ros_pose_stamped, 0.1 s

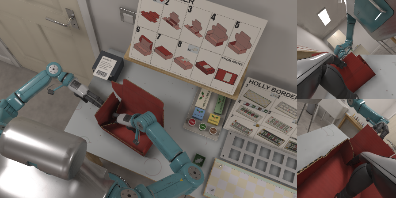R 383 -45 875, 1 -1 -100, 9 100 -1, 96, tips 15 -13 122, 21 103 125, 4 120 121. L 397 127 955, -6 -58 -81, 8 81 -58, 96, tips 15 13 123, 21 -102 125, 4 -107 125. Base. Camera 23 -333 2281, 35 17 -92, 44 -90 0
right_pose: {position: {x: 0.3829, y: -0.0451, z: 0.8747}, orientation: {x: 0.045, y: 0.999, z: -0.004, w: 0.003}}
right_gripper: {position: 0.0960}
right_thumb: {thumb_x: 0.0149, thumb_y: -0.0129, thumb_z: 0.1224}
right_index: {index_x: 0.0210, index_y: 0.1026, index_z: 0.1252}
right_middle: {middle_x: 0.0040, middle_y: 0.1197, middle_z: 0.1213}
left_pose: {position: {x: 0.3971, y: 0.1267, z: 0.9547}, orientation: {x: -0.045, y: -0.951, z: 0.305, w: 0.016}}
left_gripper: {position: 0.0960}
left_thumb: {thumb_x: 0.0151, thumb_y: 0.0126, thumb_z: 0.1226}
left_index: {index_x: 0.0209, index_y: -0.1023, index_z: 0.1253}
left_middle: {middle_x: 0.0038, middle_y: -0.1067, middle_z: 0.1249}
base: {forward: 0.0000, left: 0.0000, turn_left: 0.000}

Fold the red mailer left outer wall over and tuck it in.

right_pose: {position: {x: 0.3826, y: -0.0471, z: 0.8707}, orientation: {x: 0.046, y: 0.999, z: 0.010, w: 0.001}}
right_thumb: {thumb_x: 0.0149, thumb_y: -0.0127, thumb_z: 0.1225}
right_index: {index_x: 0.0211, index_y: 0.1015, index_z: 0.1251}
right_middle: {middle_x: 0.0040, middle_y: 0.1044, middle_z: 0.1260}
left_pose: {position: {x: 0.3970, y: 0.1253, z: 0.9549}, orientation: {x: -0.045, y: -0.953, z: 0.300, w: 0.014}}
left_thumb: {thumb_x: 0.0151, thumb_y: 0.0127, thumb_z: 0.1226}
left_index: {index_x: 0.0211, index_y: -0.1060, index_z: 0.1239}
left_middle: {middle_x: 0.0048, middle_y: -0.1077, middle_z: 0.1249}
base: {forward: 0.0000, left: 0.0001, turn_left: 0.000}
